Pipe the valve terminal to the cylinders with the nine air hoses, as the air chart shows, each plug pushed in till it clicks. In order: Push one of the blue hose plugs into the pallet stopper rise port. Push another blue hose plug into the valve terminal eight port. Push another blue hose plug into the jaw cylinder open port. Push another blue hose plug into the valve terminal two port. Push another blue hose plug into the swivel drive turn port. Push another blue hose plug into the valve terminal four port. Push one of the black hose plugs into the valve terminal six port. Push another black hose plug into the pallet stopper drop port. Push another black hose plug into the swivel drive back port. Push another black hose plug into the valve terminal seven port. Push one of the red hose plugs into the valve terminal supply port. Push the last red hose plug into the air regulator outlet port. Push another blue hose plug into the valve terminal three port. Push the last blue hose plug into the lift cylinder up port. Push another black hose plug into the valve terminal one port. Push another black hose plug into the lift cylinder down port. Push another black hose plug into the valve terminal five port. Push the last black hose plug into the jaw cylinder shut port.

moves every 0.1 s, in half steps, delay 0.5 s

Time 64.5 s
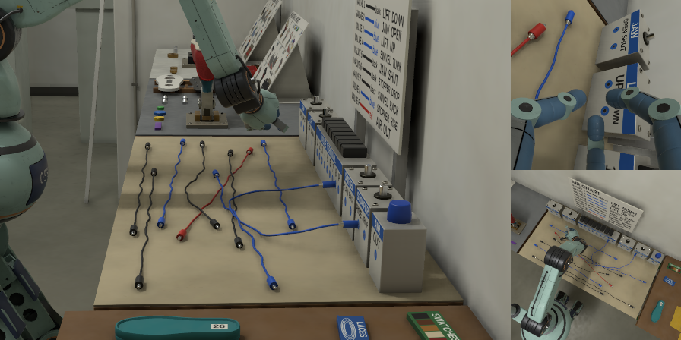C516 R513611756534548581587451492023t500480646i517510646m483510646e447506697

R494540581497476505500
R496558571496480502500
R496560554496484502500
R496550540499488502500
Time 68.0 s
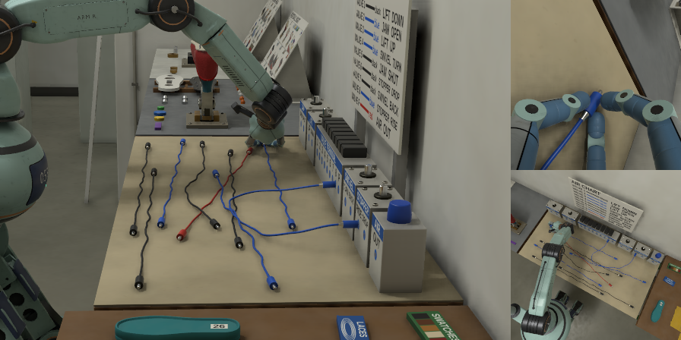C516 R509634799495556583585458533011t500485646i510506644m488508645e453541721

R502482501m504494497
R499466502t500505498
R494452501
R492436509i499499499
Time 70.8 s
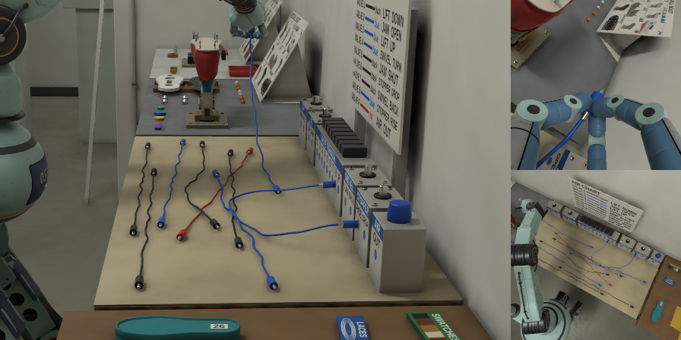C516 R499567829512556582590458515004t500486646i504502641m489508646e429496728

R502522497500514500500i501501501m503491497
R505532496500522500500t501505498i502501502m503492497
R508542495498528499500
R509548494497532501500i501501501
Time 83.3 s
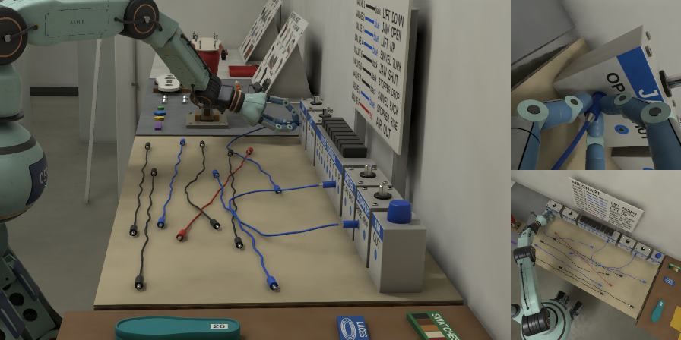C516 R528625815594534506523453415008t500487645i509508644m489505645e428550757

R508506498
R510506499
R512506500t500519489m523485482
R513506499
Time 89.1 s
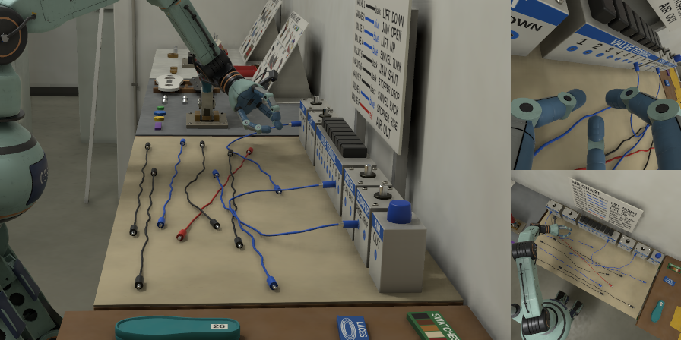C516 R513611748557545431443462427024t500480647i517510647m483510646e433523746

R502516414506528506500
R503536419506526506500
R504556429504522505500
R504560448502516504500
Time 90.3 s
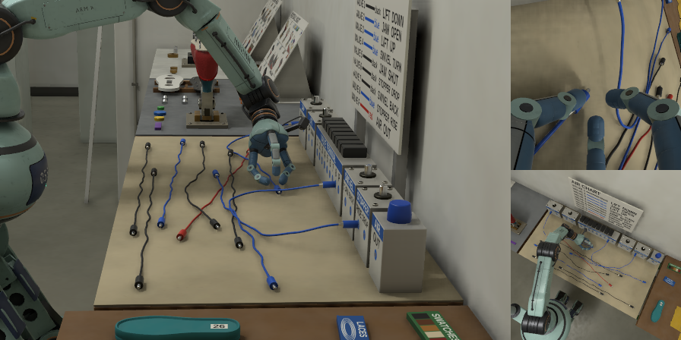C516 R513630701513556418419459459024t500480647i517510647m483510646e450533724

R504500500
R509500501
R507504500
R504508500
R503510499
R500510500
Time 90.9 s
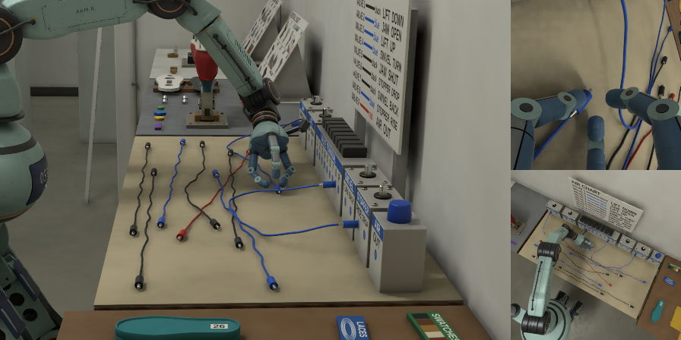C516 R513631700512556418418459459024t500480647i517510647m483510646e451534724

hold
R499504502
hold
hold
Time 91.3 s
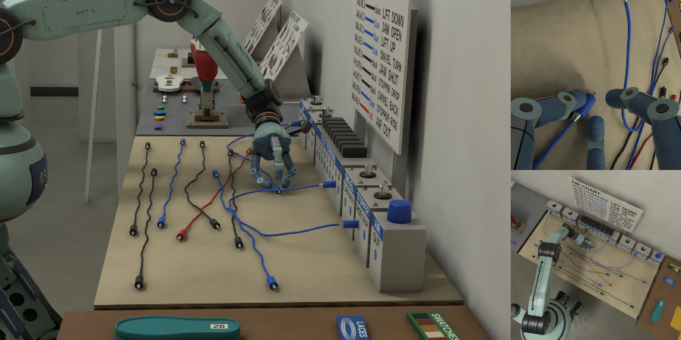C516 R515632700512556418419459459024t500480647i517510647m483510646e451537724

hold
R500502500t500504500i497498500m504498500
Rt500505500i496497500
R500502500t500505500i496497500
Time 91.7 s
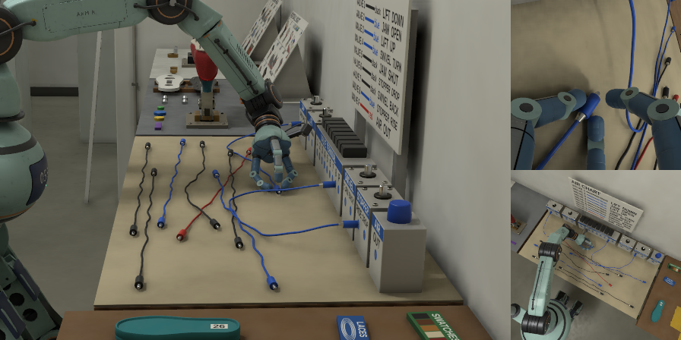C516 R514633700512556418418459459024t500480647i517510647m483510646e451537724

Rt500504500i496497500m504498500
Rt500501499i498499499m502498499
Rt500503498i495498497m505496497
Ri497499498m503497498
Rt500504499i497498499m504497499
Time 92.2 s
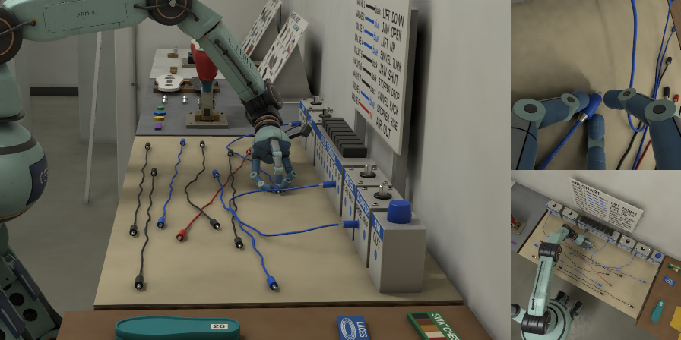C516 R514634701512556418418459459017t500484647i514508647m485509646e451537724

Rt500504499m503497499
Rm504496498
Ri499499499
Rm504495497
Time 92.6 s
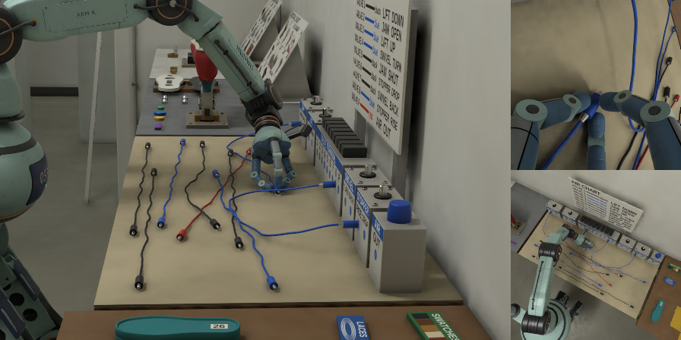C516 R514634701512556418419459459011t500485646i510506645m487508646e451538724

R500494500t500504498i499500499
R500486500
R501472503500496500500
R501456506500492500500
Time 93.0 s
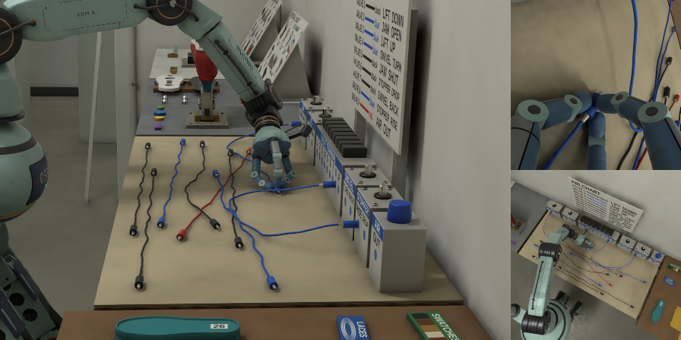C516 R514634701512556418419459459010t500486646i508505645m487509647e451538724

R499454509498482499500m504495497
R497464512497472501500i499499500
R498474515499468502500
R499480516500466500500t500505498m505494497
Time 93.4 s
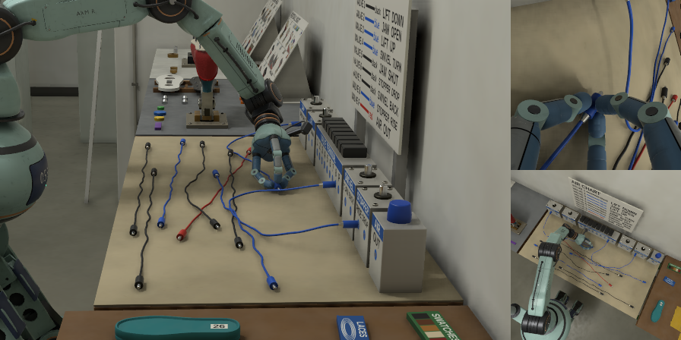C516 R514632701513556418419459459009t500486646i507504644m488508646e451536724

R498484515500466500500
R498486515499466502500
R499488516499466502500
R499492516500466500500i499500499
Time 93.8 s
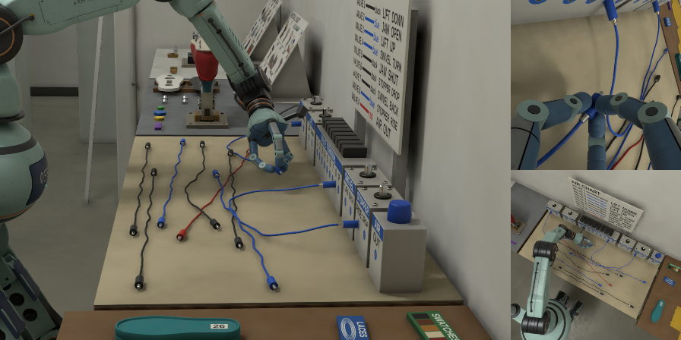C516 R515622703528555422428458444008t500486646i507504644m488508646e447522725

R500496519500466500500
R501498522500466500500m505493497
R501498524500466500500t500505498
R501498524500466500500
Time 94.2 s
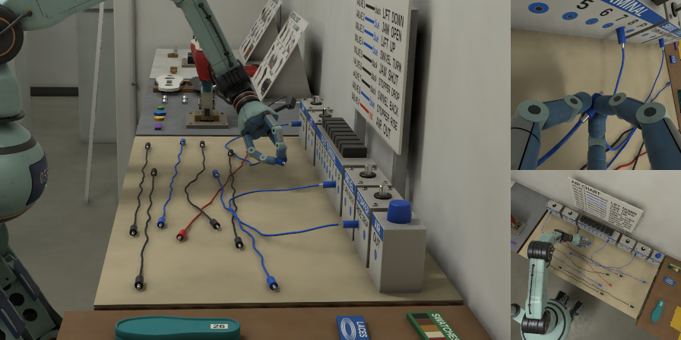C516 R515619707547555432445458428007t500487646i506503644m488508646e443513724

R504500528500464500500
R508498533500464500500
R509500534499466502500
R510502532499466502500
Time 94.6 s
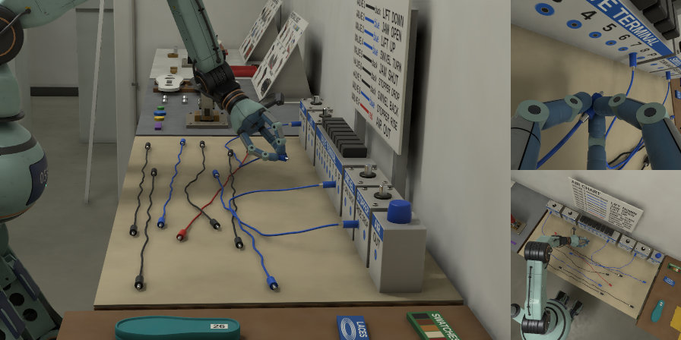C516 R516618712564555446466457416007t500486646i505503643m488508646e440508723

R512502529500466500500
R513502527500466500500
R521506530500464500500
R527512531500464500500
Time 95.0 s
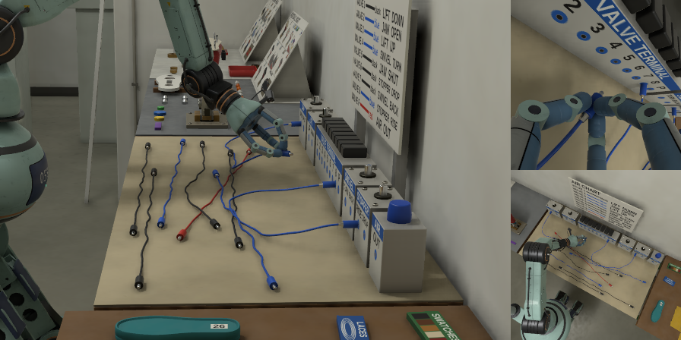C516 R517618720575555464489457411007t500486646i505503643m488508646e439505722

R531516522500470500500
R535518515502476501500
R531518508502482501500
R522512502500490500500
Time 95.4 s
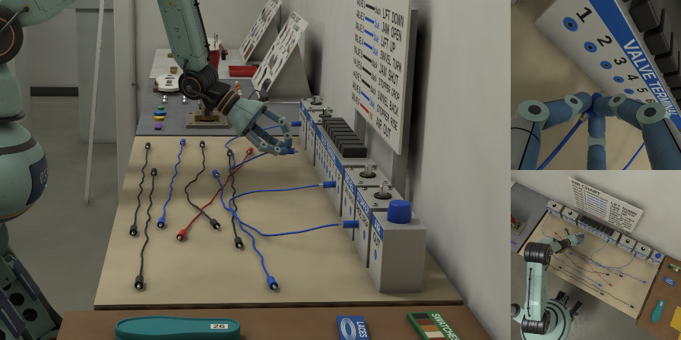C516 R521619727582555485513456411007t500486646i505503643m488508646e440505719

R512506500
hold
hold
R502498497501496503500
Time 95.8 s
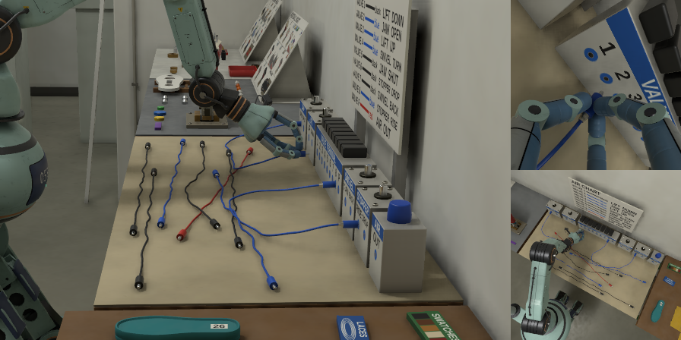C516 R527622731583556499528456415007t500486646i505503643m488508646e443507716

R505496496500496507500t500506497m504492497
R507496497499496509500
R507496497500496507500
R507496497
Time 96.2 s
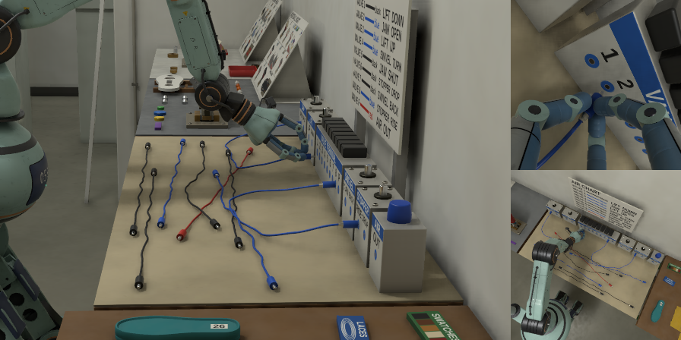C516 R529624731583556501530456416007t500486646i505503643m488508646e445510715

R507498500
hold
hold
hold
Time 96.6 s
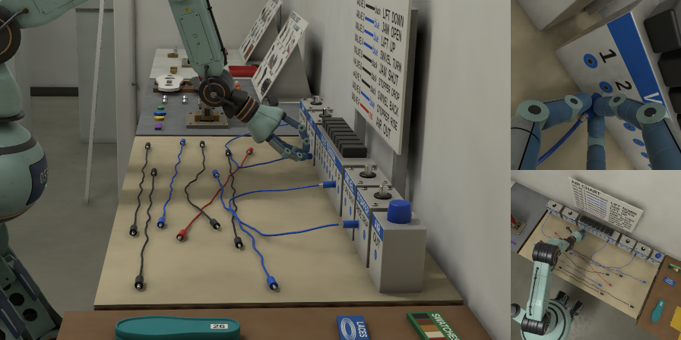C516 R531623731580560504535458417007t500487646i505503643m487508646e445508713

hold
R503500499
R504502500
R504502500
R504500500
hold
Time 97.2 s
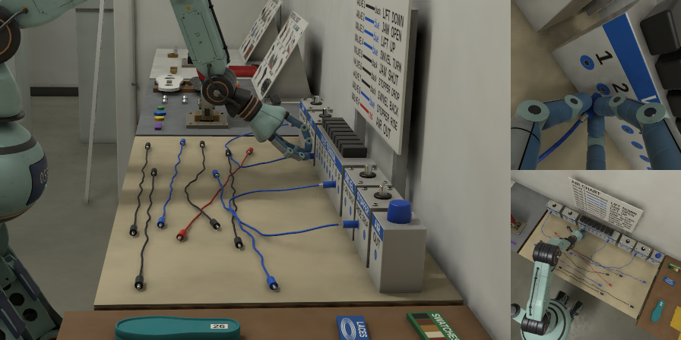C516 R532623731580560504536458417007t500487646i505503643m487507646e445508713

R503500502
Ri499499500m505501499
Rt500496502i506503503m498505502
Rt500499501i502501502m501503501
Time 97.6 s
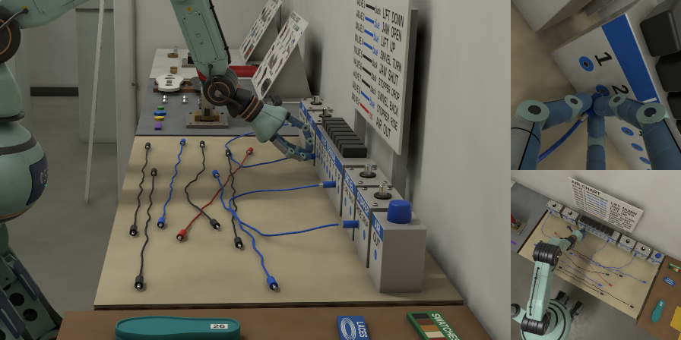C516 R532623731580560504536458417006t500487646i505503643m487507646e445508713

Rt500502499i498498499m504499498
hold
Rt500503499i496497498m505498498
hold
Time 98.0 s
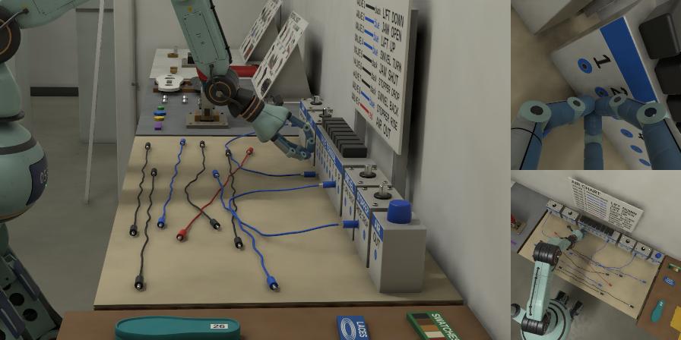C516 R533623731580560504536458417001t500491644i506504643m491502644e445509713

Rt500490502i510506503m491506503
R498502499
R494504498
R491510499
R493514500m498501500
R498520496501504503500
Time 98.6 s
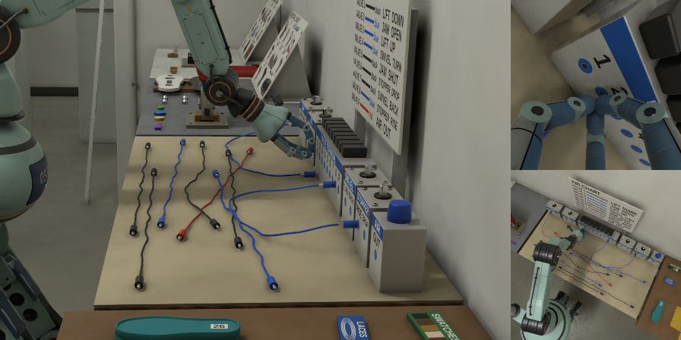C516 R533623731580560504536458417000t500491645i507504644m493503644e445509713

R502524494503506507500
R508522495503504507500
R509516496501504506500
R506510499502504504500
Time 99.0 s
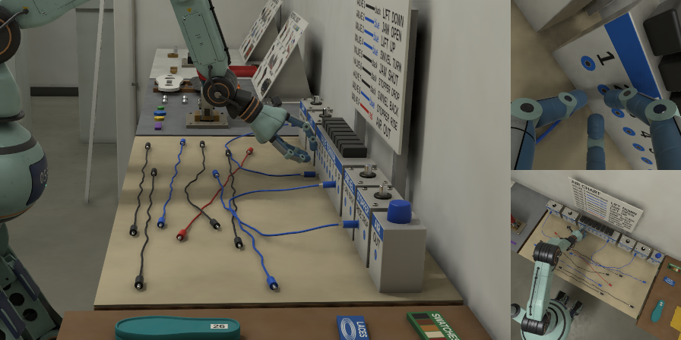C516 R532624731580560504536458417021t500481646i516509647m484509647e445509713

R504506500501502503500
hold
hold
hold
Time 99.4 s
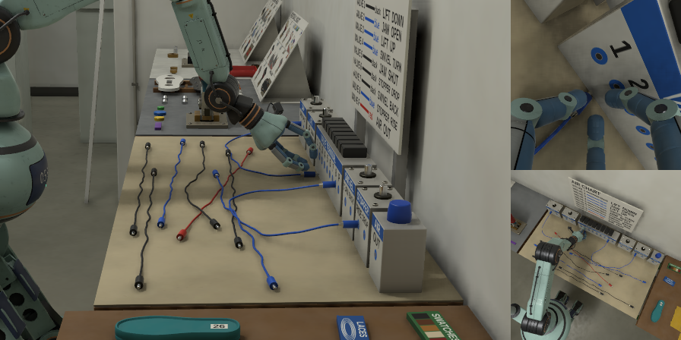C516 R532629730578563503535460415022t500481646i516509647m484509647e447512713

hold
R500502500500498500500
R500504500501496498500
R500506500
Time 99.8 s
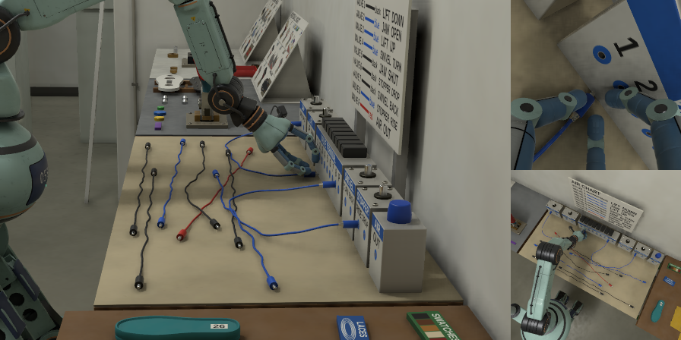C516 R533630730576565501534462414022t500481646i516509647m484509647e447513713

R500508500500498500500
R500508500
R500508500
R500506500
R502504501
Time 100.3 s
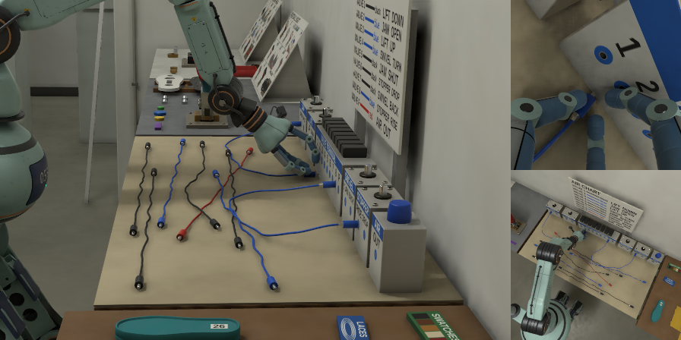C516 R533631730577564503535462415022t500481646i516509647m484509647e448514713

R502502501
hold
hold
Ri498499499m501500500
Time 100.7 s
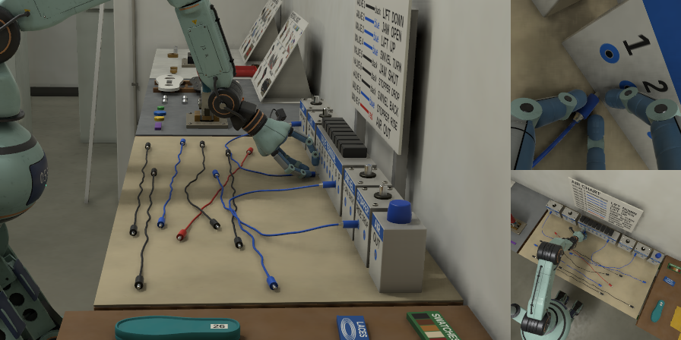C516 R533633730577564503536462415022t500481646i516509647m484509647e448515713

R500502500t500505498i492496496m507496497
R498502499t500504500i495497500m504498500
hold
R497500498t500497501i499499502m497501501
Rt500502499i498499498m503498498
Rt500507496i491495494m510494494
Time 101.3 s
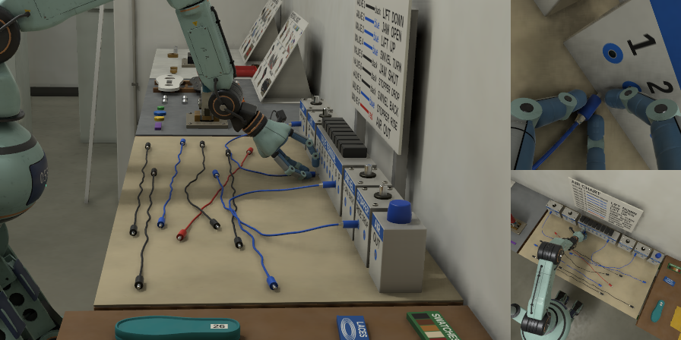C516 R533633730577564503536462415022t500481646i516509647m484509647e449516713

R499500502t500512495i488493492m514492493
hold
R500500500i494497497m509491494
Rt500508496i495498497m509489493
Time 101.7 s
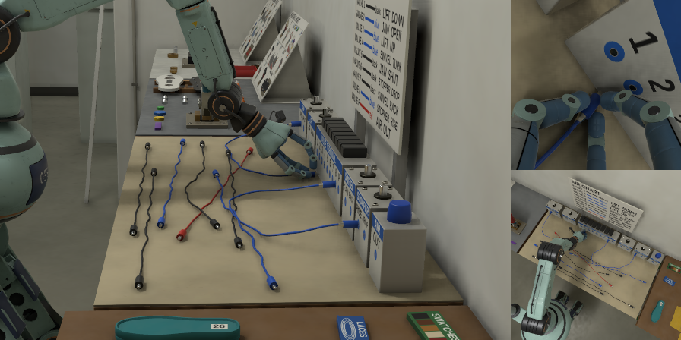C516 R533633730577564503536462415014t500483646i511506647m486508646e449516713

Rt500508496i494497497m510490493
Rt500510495i491496495m513489491
Rt500512493i489494492m515487488
Rt500514492i487493490m518486486
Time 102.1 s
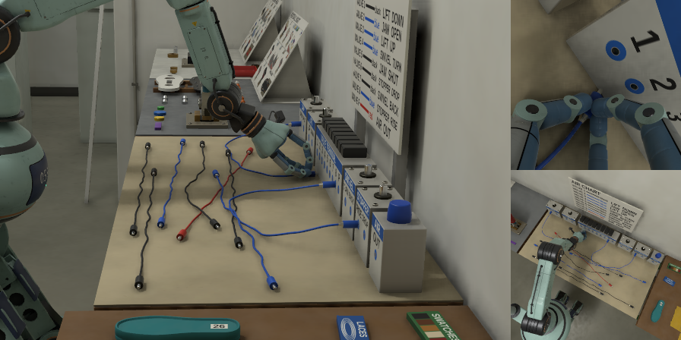C516 R533634730577564503536462415002t500488645i503501641m492508645e448516713

Rt500516490i485492488m520485483
Rt500516491m519485484
hold
Rt500496502i507505505m495498502
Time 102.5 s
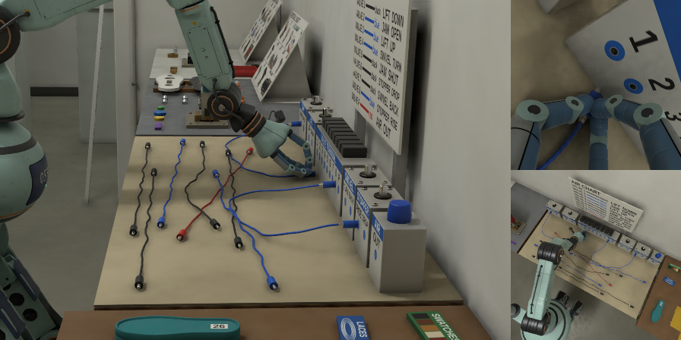C516 R533633730577564503536462415000t500489644i502501641m494508644e448515713

Rt500504498i497500500m505492496
Rt500512493i488494492m515486488
Rt500514492i485493490
Rt500511494i490496493m513488490
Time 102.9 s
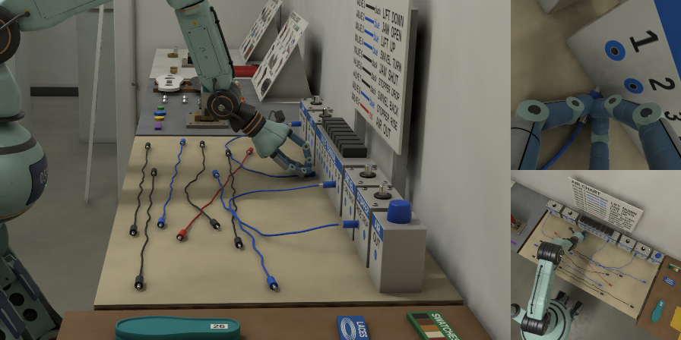C516 R533633730577564503536462415000t500490644i502500640m496508643e448515713

R500500500500498500500t500508496i493498496m510491493
R498498499501498498500t500501499i503504501m500496498
R498496499502494494500t500494502i512509505m491502502
R498496499502488489500t500492502i513510505m489503502
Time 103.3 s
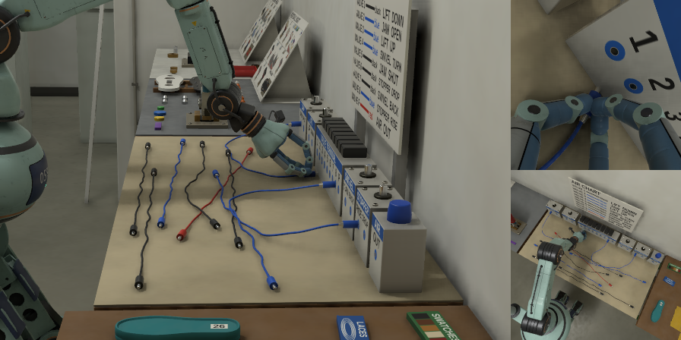C516 R533633730577564503536462415000t500489644i503500641m495507644e448515713

R499496497500486488500m490502502
R500498500500488488500
R500500500501492491500
R500500500
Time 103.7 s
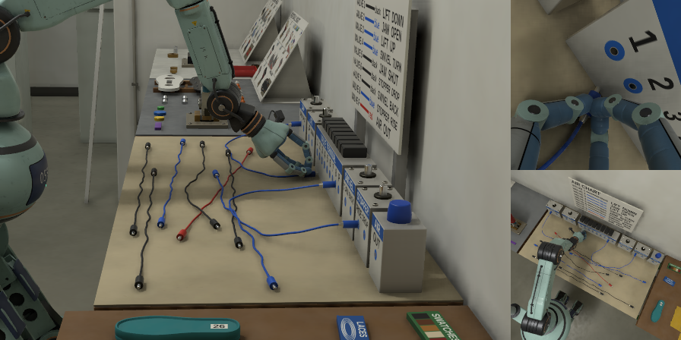C516 R532633730577564504536462415000t500489644i503500641m495508644e448515713

R500500500500498500500
hold
hold
hold
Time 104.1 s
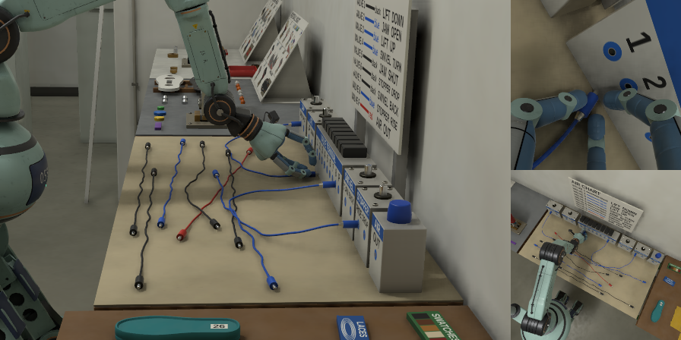C516 R532632730582557512541459418021t500481646i515509646m484509646e450517710

hold
R500502500500498500500
R499502497
R499504497500498500500
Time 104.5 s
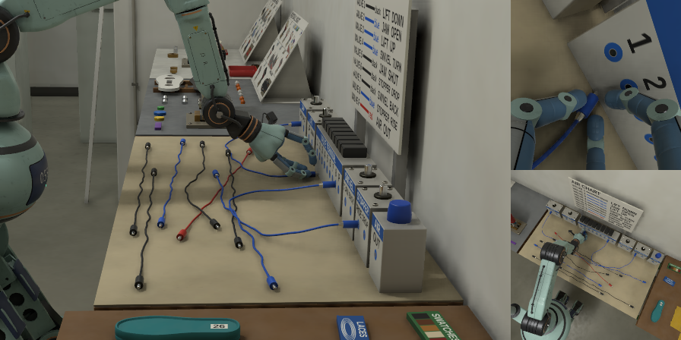C516 R532632730582556513542459419022t500481646i516510646m483509646e450517710

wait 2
R499502502
R500504500
R500504500
hold
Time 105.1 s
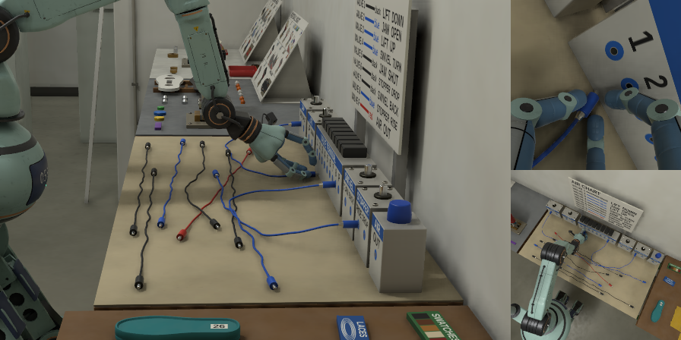C516 R532633729582556514543459420022t500481646i516510646m483509646e450517710

hold
R500502500t500502500i499499500m502499500
R500504500t500502499i498498499m503499499
Rt500505498i494496497m507496497
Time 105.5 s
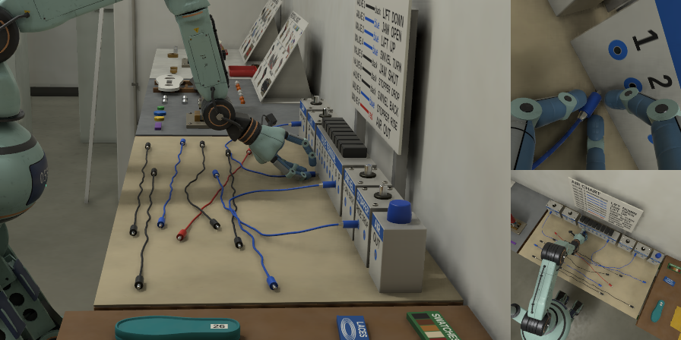C516 R532633729582556514543459420022t500481646i516510646m483509646e450518710

Rt500503499i496497498m504497498
Rt500501500i498499499m502499499
R500500500t500501500
Rm501499500
hold
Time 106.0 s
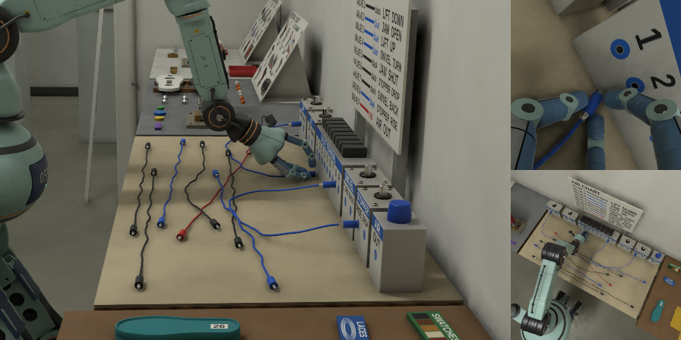C516 R532634730582556514543459420016t500483645i514508645m486508646e451518710

hold
R497492501i499500500m501498499
R494482501
R488466500501496498500
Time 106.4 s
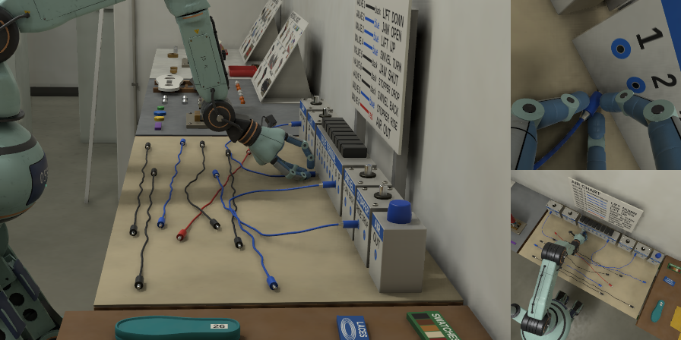C516 R532634730582556514543459420014t500484646i512507644m487508645e451518710

R482456503498492496500t500502499
R483452513494484491500
R486460522491474487500
R487470525490470486500
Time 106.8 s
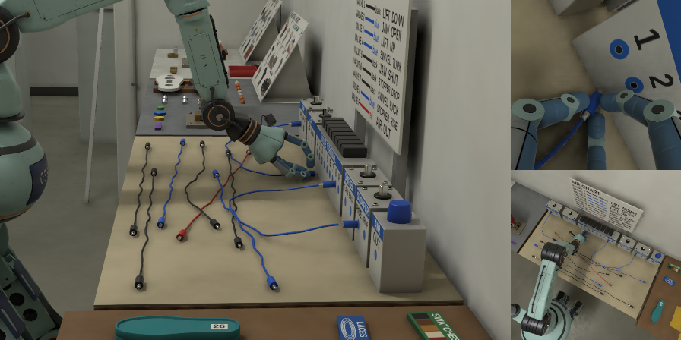C516 R532632730582556514543459420013t500484646i511507644m487508645e450516710

R485480524490470486500m501498499
R489484521489468484500
R492486521489468484500t500503499i499499500m502497499
R493488522491468485500i498499500m503497499
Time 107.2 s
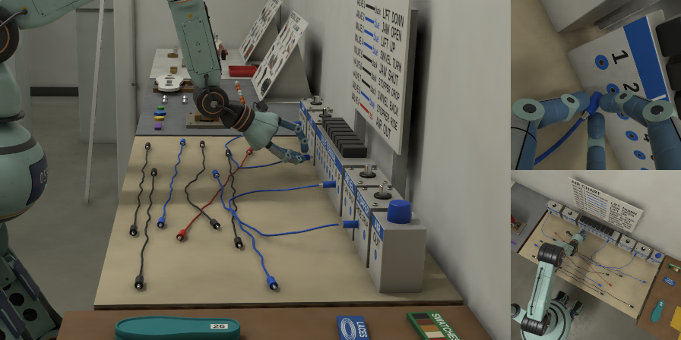C516 R528623732583553521548454425013t500484645i511507644m487508645e447510709

R492488524491468485500i498498499
R491488522488468485500t500503499i498499499m504496498
R491486522488468485500t500504499i498499499
R492484524491468485500
